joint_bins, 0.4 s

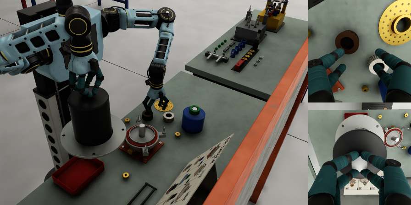R joints 133 56 -101 100 -62 110 137, 418 -261 448, 0 0 -100, 1 100 0, 3, tips 19 -9 130, 19 10 128, -19 9 127, -19 -9 127. L joints 89 54 -119 119 -106 65 136, 378 196 67, 0 0 -100, 40 92 0, 58, tips 19 37 131, 19 -37 130, -19 -37 131, -19 37 131. Torso joints 731. Base. Camera 971 -743 953, -43 67 -61, 83 56 3

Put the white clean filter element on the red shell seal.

128 129 128 129 128 128 128 0 128 128 128 128 128 128 128 128 128 128 128 128 128 126 137 97 147 132 101 134 128 128 128 128 128 128 128 128 128 128 128 128 128 128 128 128
